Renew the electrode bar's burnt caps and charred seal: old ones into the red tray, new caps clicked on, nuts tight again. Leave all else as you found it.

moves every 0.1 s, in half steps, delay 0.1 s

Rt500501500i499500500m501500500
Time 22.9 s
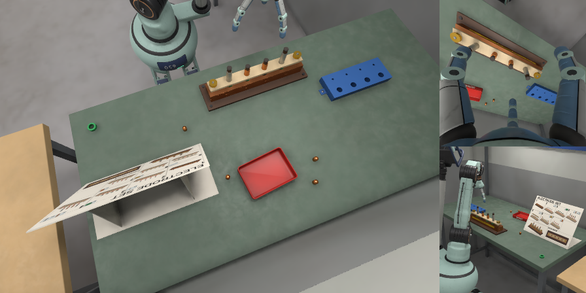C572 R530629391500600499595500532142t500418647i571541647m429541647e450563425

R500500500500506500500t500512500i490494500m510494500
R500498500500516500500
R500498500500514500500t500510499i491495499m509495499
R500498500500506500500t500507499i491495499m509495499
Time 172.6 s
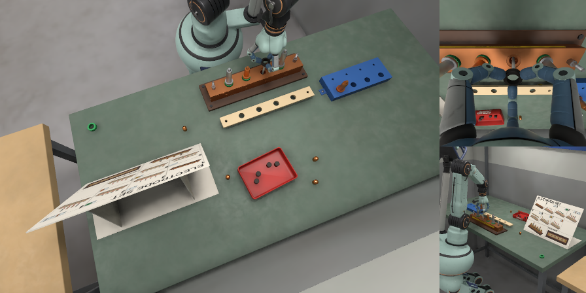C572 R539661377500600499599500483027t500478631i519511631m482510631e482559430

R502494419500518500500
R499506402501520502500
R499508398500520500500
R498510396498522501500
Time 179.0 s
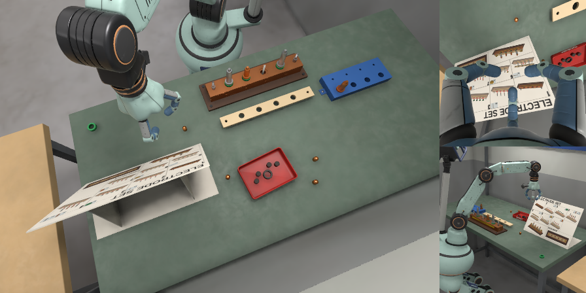C572 R455622306501600500589499454044t500470633i526515633m474515633e478573389

R391504530501488502500
R393504529499488503500
R394504531499488503500
R395504530501486502500
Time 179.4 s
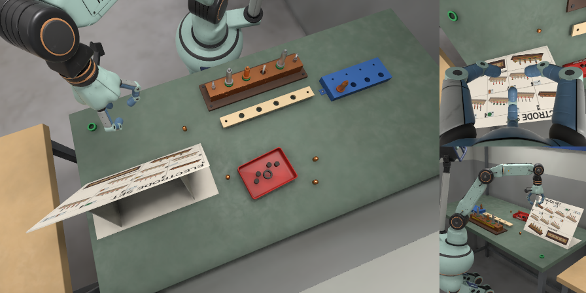C572 R431623313501600500593499462044t500470633i526515633m474515633e470574389

R395510529501486502500
R395518529501486502500
R399526529501486502500
R402540530499484503500
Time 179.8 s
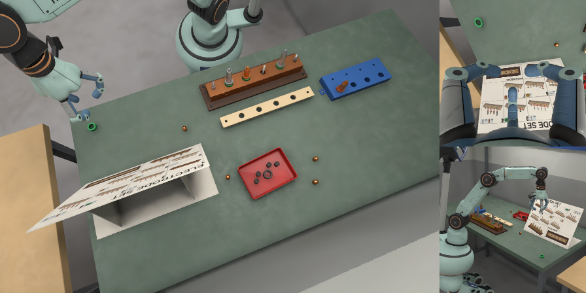C572 R408626319501600500596499473044t500470633i526515633m474515633e458579387

R407552527499484503500
R415564524501488502500
R424578520500492500500
R438590518
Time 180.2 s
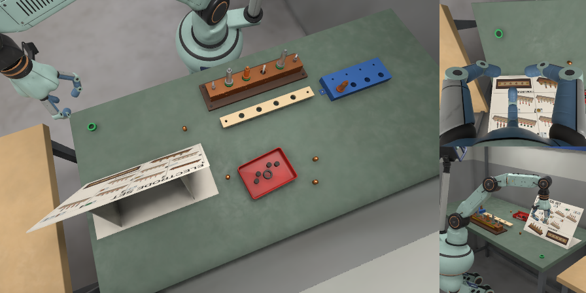C572 R390636324500600500598500482044t500470633i526515633m474515633e450583386

R452596515
R465602511
R476604506
R486598504
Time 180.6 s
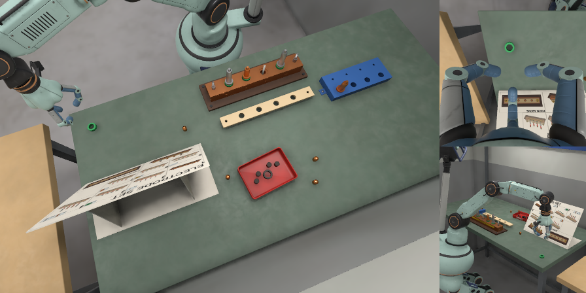C572 R379657327501600500599499484044t500470633i526515633m474515633e443589385

R495582502
R498564501
R500542500
R500522500
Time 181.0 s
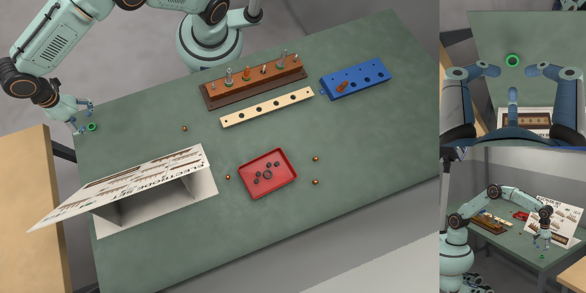C572 R377676328501600500599499484044t500470633i526515633m474515633e441592383

hold
hold
R499514503
R497530503
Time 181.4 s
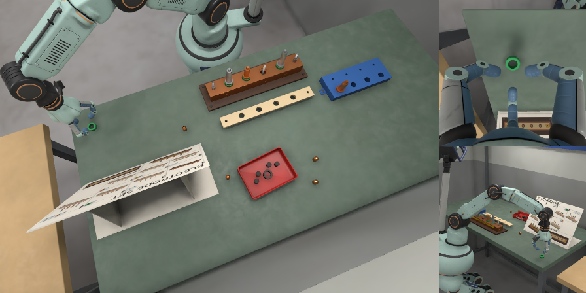C572 R377679328500600500599499484044t500470633i526515633m474515633e440593382

R497538503
R499540503
R500538500
R500532500
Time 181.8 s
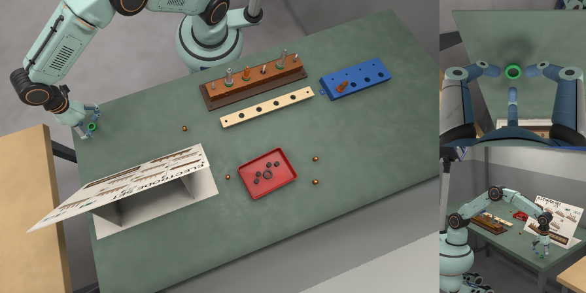C572 R376687328501600500599499484044t500470633i526515633m474515633e439596381

R498518501501500502500
hold
R500500500
Rt500502500i495498500m504497500
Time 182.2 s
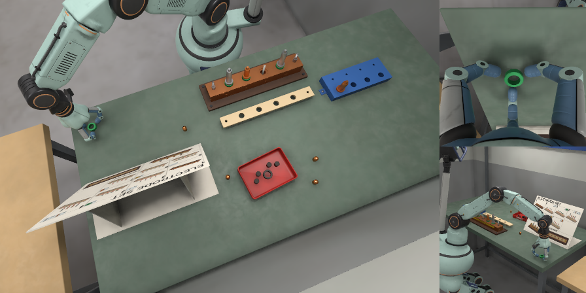C572 R376691328500600500599500484044t500470633i526515633m474515633e439596381

hold
Rt500504500i496498500m505497500
Rt500505500i496497500m505498500
Rt500505500i496497500m505498500
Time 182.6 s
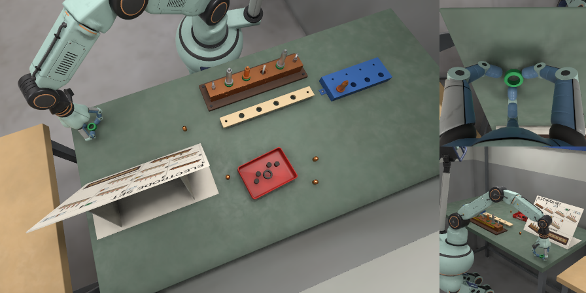C572 R376691328500600500599500484033t500474633i521512633m479512633e439596381

Rt500504500i496497500m505498500
Rt500503500i495497500m505497500
Rt500500499i497499498m502498498
Rt500503498i494497496m505497496
Rt500505496i491495493m509495493
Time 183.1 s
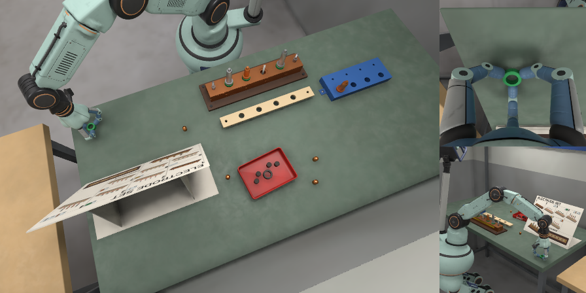C572 R376691328500600500599500484028t500476633i518510633m482510633e439596381

Rt500506496
Ri492496495
Ri492496496
Rt500505498
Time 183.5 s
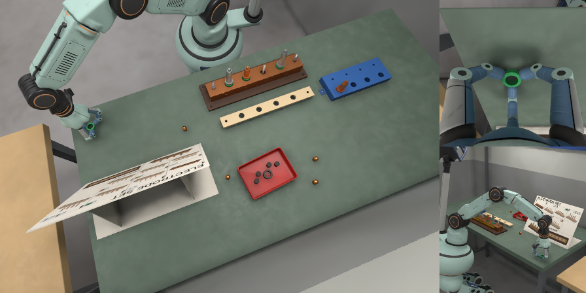C572 R376691328500600500599500484026t500477631i518510631m483510632e439596381

hold
R500498500
R500488500
R503476501
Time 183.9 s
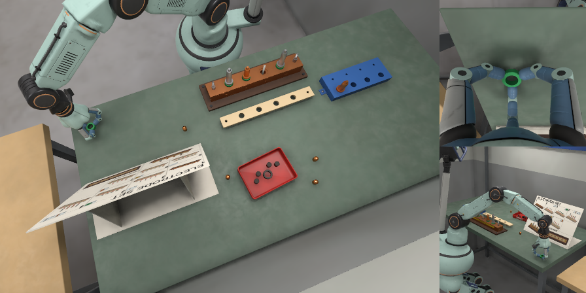C572 R376690328500600500599500484026t500477632i518510632m483510632e439596381

R505458502
R510442502
R530426509
R553422516
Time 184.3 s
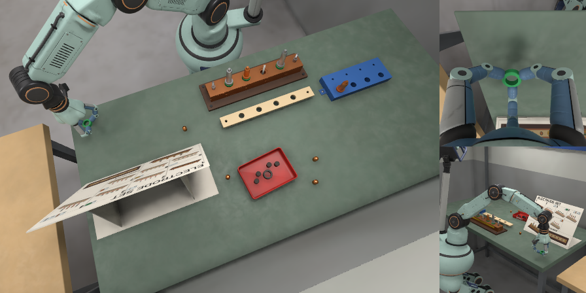C572 R378680329500600500599500484026t500477632i518510632m483510632e443589384

R578436523
R593458527
R602474529
R605484531
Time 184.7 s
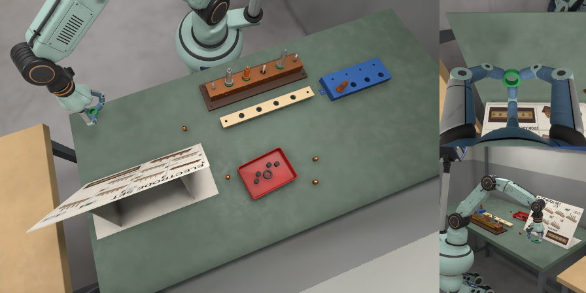C572 R396667334499600500599501484026t500477632i518510632m483510632e459575392

R606488532
R606488532
R606488532
R608488532
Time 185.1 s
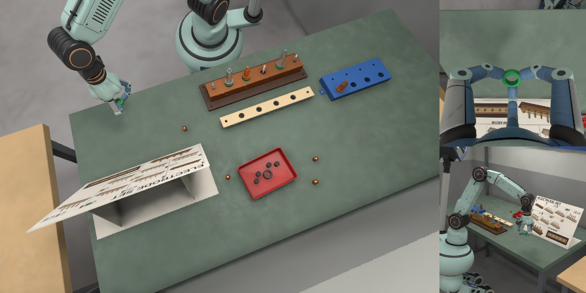C572 R419664342499600500599501484026t500477632i518510632m483510632e475566403

R608488532
R608488533
R606488532
R607486530
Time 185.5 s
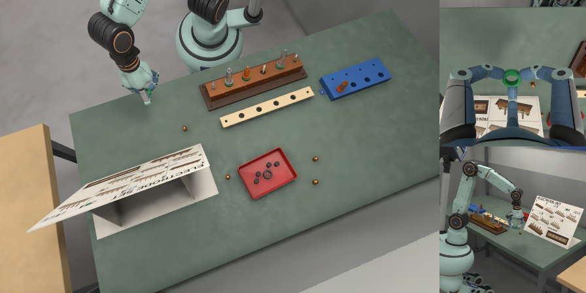C572 R442661349499600500599501484026t500477632i518510632m483510632e488561417

R608486532
R603488531
R608488532501498497500
R608488532
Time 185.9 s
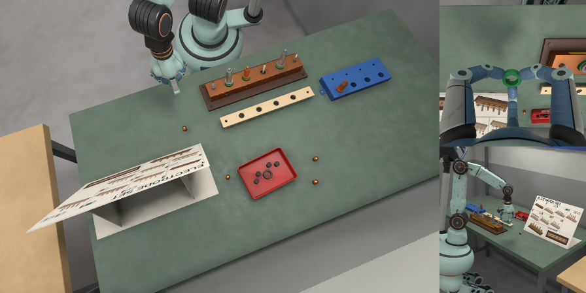C572 R465658357499600500599501484026t500477632i518510632m483510632e495559433

R606488532t500505497i493495496m508496496
R608488532
R605488531
R608488532503500497500
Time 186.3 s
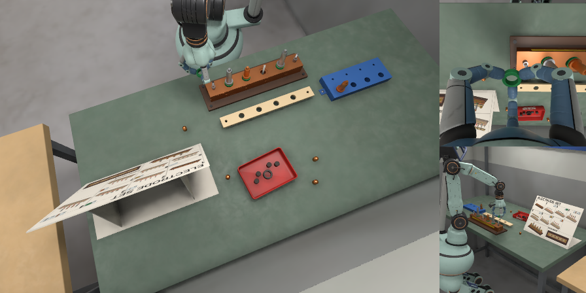C572 R488656364498600499599502485026t500477632i518509632m483510632e490559446

R605488531
R605486531
R607486530
R608488532
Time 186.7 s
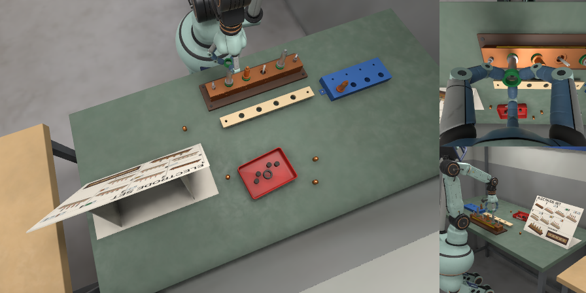C572 R511652371498600500599502485026t500477632i518509632m483510632e479559446

R607494530
R600502528
R579526522
R555550515502500499500
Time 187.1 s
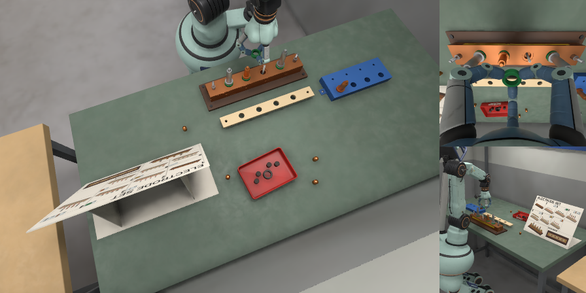C572 R533652378499600499599501485026t500477632i518509632m483510632e477559435

R530556509
R512550503
R503540501
R500530500
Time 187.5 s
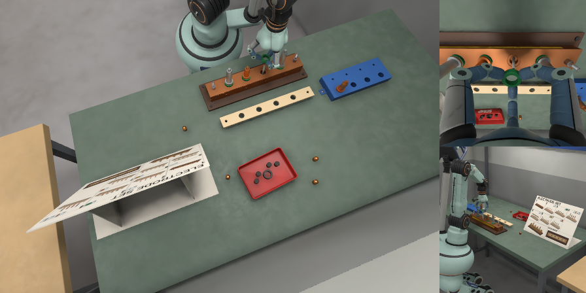C572 R539664380498600500599502485026t500477632i518509632m483510632e482559429

R500518500
R500506500
hold
hold
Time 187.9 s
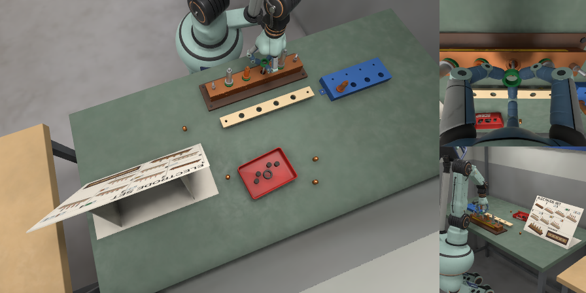C572 R539667380499600500599501485026t500477632i518509632m483510632e483559428

R504500498
R505502498
R504506498
R502508499
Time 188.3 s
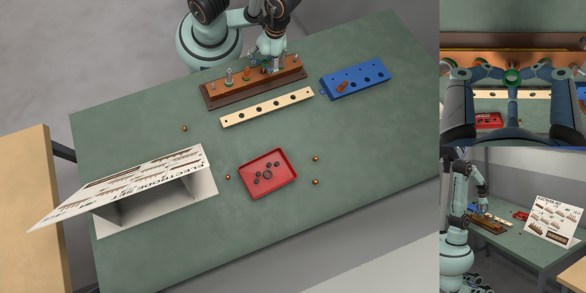C572 R539667379499600500599501485026t500477632i518509632m483510632e483559428

R500516500
R498522501
R500526500i492496495m507495496
R500526500
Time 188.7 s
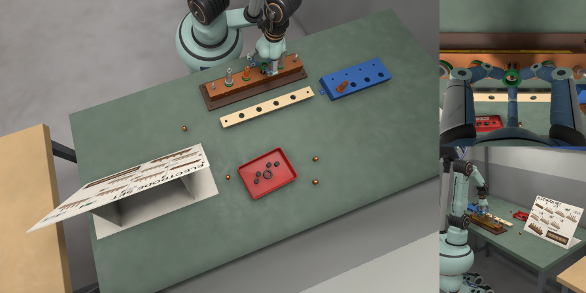C572 R539672379499600500599501485026t500477632i518509632m483510632e486559426

R500526500
R500524500
R500518500
R500510500t500504498i494497497m506497497
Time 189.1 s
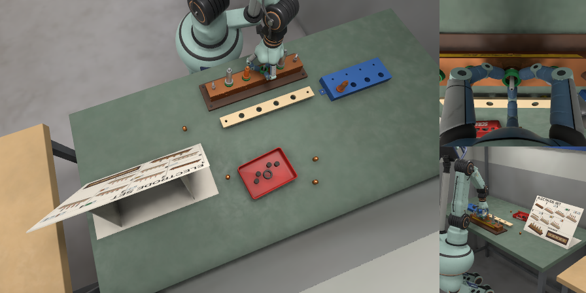C572 R539677379499600500599501485026t500477632i518509631m483509632e488560423

Rt500501499i498499499m502499499
Rt500499500i501500500m499500500
Rt500497500i503501500m497501500
Rt500495500i504502500m496502500
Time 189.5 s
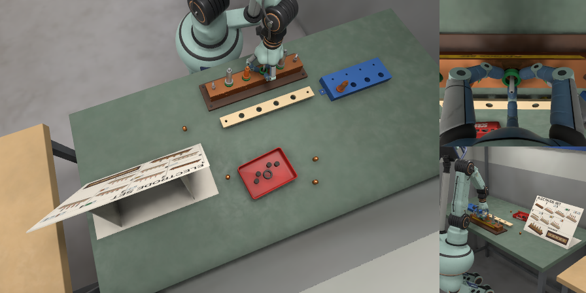C572 R539678379499600500599501485029t500475632i519510632m481510632e488560423

Rt500494501i506504500m493505500
Rt500497500m495504500
hold
Rt500501500
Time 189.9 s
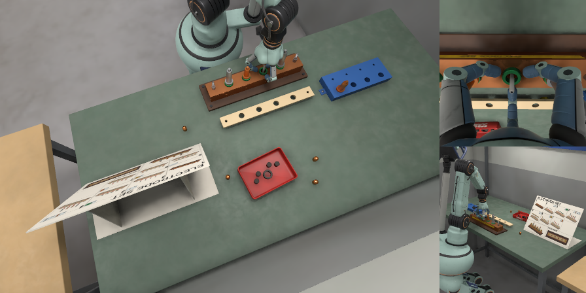C572 R539677379499600500599501485042t500470632i525514632m475514632e488560423

Ri500501501
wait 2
R500482500
R501462502
R501448502
